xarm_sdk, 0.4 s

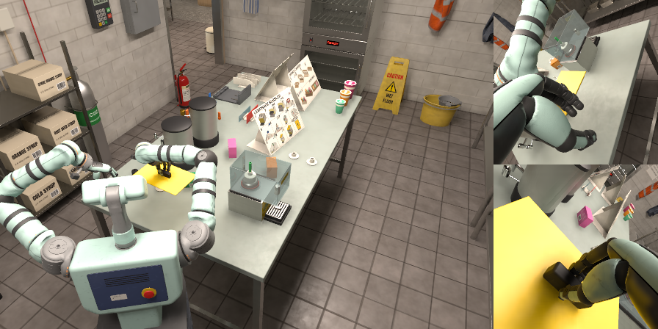R 571 -91 265, 0 1 -100, 77 -64 -1, 12, tips 12 28 106, 19 52 107, 3 53 109. L 358 102 401, 0 0 -100, -35 94 0, 30, tips 12 -18 104, 18 -61 105, 3 -61 105. Base. Camera -768 -265 1314, 78 -13 -61, -16 -99 0
right.set_servo_cartesian([571.3, -91.2, 265.0, -179.6, -0.2, 50.2])
right.set_gripper_position(129)
right.move_thumb(12.0, 27.6, 106.0)
right.move_index(18.7, 52.2, 107.3)
right.move_middle(3.3, 52.7, 108.7)
left.set_servo_cartesian([357.8, 102.0, 401.5, 179.7, 0.0, -159.3])
left.set_gripper_position(319)
left.move_thumb(12.5, -17.9, 104.0)
left.move_index(17.7, -60.7, 105.3)
left.move_middle(3.5, -60.8, 105.3)
base.move(0.0, 0.0, 0.0)

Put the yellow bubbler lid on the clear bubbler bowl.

right.set_servo_cartesian([550.5, -174.2, 314.4, -179.4, 0.1, 51.1])
right.set_gripper_position(0)
right.move_thumb(12.9, 53.8, 96.2)
right.move_index(17.4, 39.4, 103.2)
right.move_middle(3.9, 39.8, 103.2)
left.set_servo_cartesian([357.5, 98.9, 403.4, 180.2, 0.0, -159.9])
left.set_gripper_position(316)
left.move_thumb(12.6, -17.9, 104.0)
left.move_index(18.2, -60.7, 105.6)
left.move_middle(3.3, -61.0, 105.1)
base.move(0.2, 0.2, 0.0)
